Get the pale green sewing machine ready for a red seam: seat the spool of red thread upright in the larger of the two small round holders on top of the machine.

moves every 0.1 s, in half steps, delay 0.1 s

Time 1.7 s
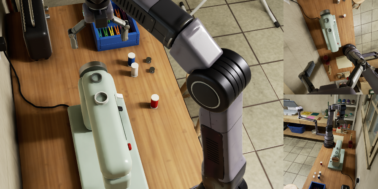C556 R483658387500600501597500525092

hold
R505512507
R513532516500500500497
R521554530500500500507
R528574542500500500506
R534584546
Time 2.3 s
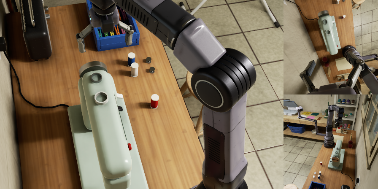C556 R487667392500600500597500525089

R535586548500500500490
R536588550500500500496
R536588550
R536588550
R533588549502500499494
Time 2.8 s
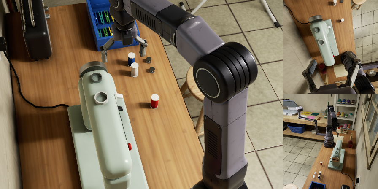C556 R498694407500600500597500525082

R536588550
R535586548500500500491
R535586548
R534588551500500500497
R536588550
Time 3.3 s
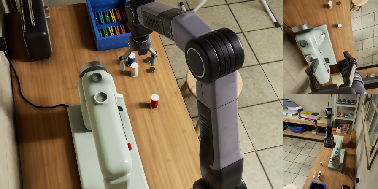C556 R507719421500600500597500525070

R535588548502500499496
R535586548
R535588548500500500496
R532592547
R531592544500500500497
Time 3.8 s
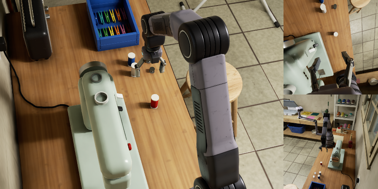C556 R517743434500600500597500526063

R527596539
R521598530
R516600524
R511600517
R506584508
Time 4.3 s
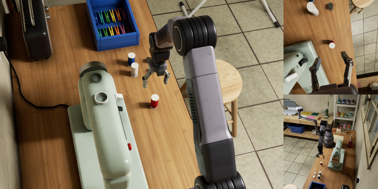C556 R523771442500600499597500526060

R503562503
R501534502
R500514500
hold
hold
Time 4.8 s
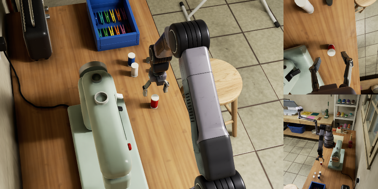C556 R523780443500600500597500526060

R500502500500500500494
R502518499
R502538499
R502548499
R502548499500500500460
R501538502500500500460
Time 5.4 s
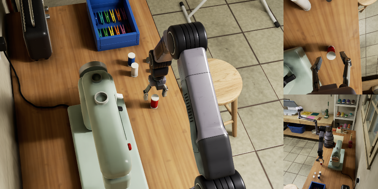C556 R523787442500600500597500526054

R500526500500500500460
R500514500500500500460
R500504500500500500464
hold
hold
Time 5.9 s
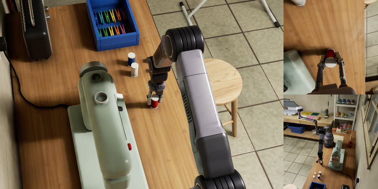C556 R524793443500600499597500526027

hold
hold
R500476500
R499446498
R498420494
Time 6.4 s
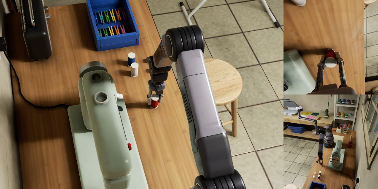C556 R524789443500600500597500526026

R494402490
R491394482
R487394475500500500500
R486396471
R483396470
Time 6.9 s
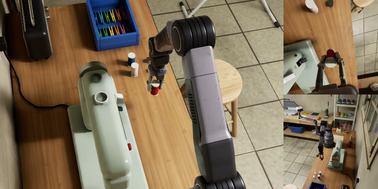C556 R521762438500600500597500526026

R483398470
R483398468
R480398467
R476400467
R468402464
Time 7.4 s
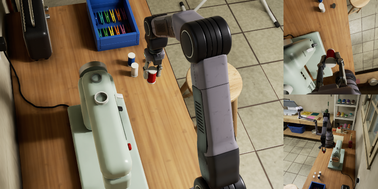C556 R517736430500600500597500526026

R462408460
R449420454
R434434451
R420456448
R411480446
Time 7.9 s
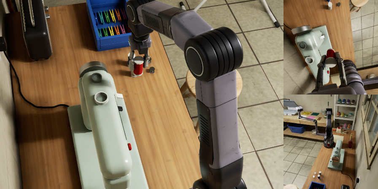C556 R504713418500600500597500526026

R408500449
R416514454
R441528468
R472534485
R490524496
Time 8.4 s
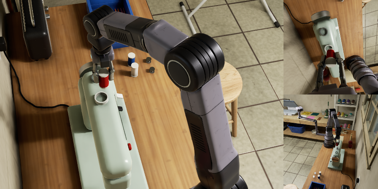C556 R481714405500600500597500525026

R497508499
hold
hold
hold
R500520496
R499540492
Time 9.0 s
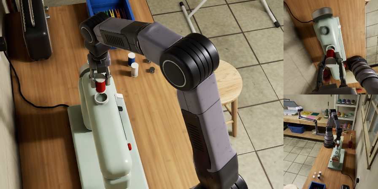C556 R481717405500600500597500525026

R500540494
R501532497
R500526500
R500522500
R500512500
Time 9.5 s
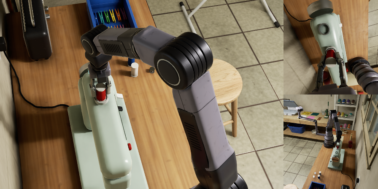C556 R480726404500600500597500526026

R500504500
hold
hold
R500502500500500500516
hold
hold
